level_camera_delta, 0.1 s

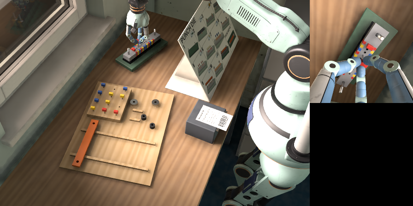R -55 1052 1271, 1 100 -1, -78 1 62, 6, tips 0 -9 146, 11 6 147, -9 4 147. Base. Camera 1149, 1 75 66, 100 -1 0

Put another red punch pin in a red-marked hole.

R501505499499500500494t499502499i493498497m509497496
